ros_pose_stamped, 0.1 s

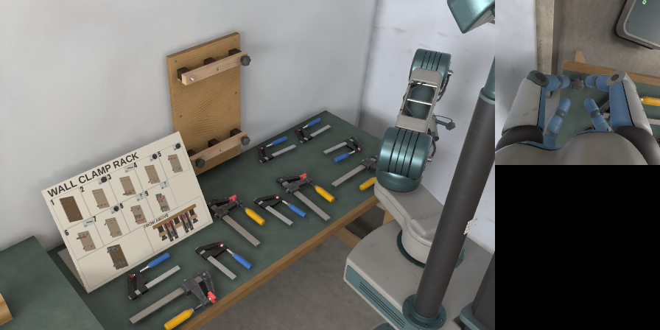R 469 -452 65, 0 0 -100, 47 88 0, 46, tips 0 -32 157, 33 0 157, 0 32 157, -32 0 157. Base. Camera -404 855 1119, 65 -45 -61, -57 -82 0
pose: {position: {x: 0.4686, y: -0.4517, z: 0.0652}, orientation: {x: -0.243, y: -0.970, z: -0.001, w: 0.000}}
gripper: {position: 0.0456}
thumb: {thumb_x: 0.0000, thumb_y: -0.0323, thumb_z: 0.1573}
index: {index_x: 0.0326, index_y: 0.0000, index_z: 0.1573}
middle: {middle_x: 0.0000, middle_y: 0.0323, middle_z: 0.1569}
ring: {ring_x: -0.0325, ring_y: 0.0000, ring_z: 0.1572}
base: {forward: 0.0000, left: 0.0000, turn_left: 0.000}

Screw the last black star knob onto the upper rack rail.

pose: {position: {x: 0.4675, y: -0.4534, z: 0.0490}, orientation: {x: -0.243, y: -0.970, z: 0.000, w: 0.000}}
gripper: {position: 0.0460}
index: {index_x: 0.0327, index_y: 0.0000, index_z: 0.1573}
middle: {middle_x: 0.0000, middle_y: 0.0331, middle_z: 0.1569}
ring: {ring_x: -0.0324, ring_y: 0.0000, ring_z: 0.1571}
